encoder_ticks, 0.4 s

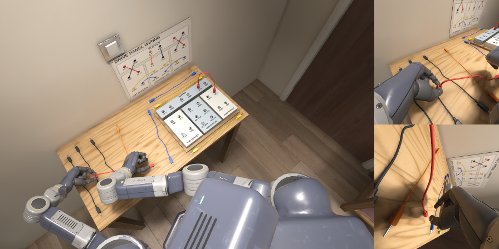R joints -51 59 -44 37 -12 -110 55, 423 149 44, -1 -65 -76, 100 -2 0, 10, tips 15 29 125, 15 65 126, 6 43 74, -10 40 66, -21 39 60. L joints 67 27 -23 84 60 -96 -21, 438 375 50, -2 -57 -82, -100 3 0, 0, tips 15 -37 125, 16 -59 125, 6 -45 63, -10 -43 57, -22 -42 51. Torso joints 552. Base. Camera 92 40 957, 44 -12 -89, -32 -95 -3
1467,2724,1546,2471,1915,796,2670,10,15,29,125,15,65,126,6,43,74,-10,40,66,-21,39,60,2805,2354,1791,3007,2725,952,1807,0,15,-37,125,16,-59,125,6,-45,63,-10,-43,57,-22,-42,51,552,0,0,2048

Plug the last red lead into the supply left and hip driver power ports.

1456,2701,1548,2446,1913,827,2695,2,15,35,125,16,59,126,6,43,74,-10,41,66,-21,39,60,2805,2354,1791,3007,2725,952,1807,0,16,-46,123,17,-51,122,6,-45,63,-10,-43,57,-21,-42,51,552,0,0,2048
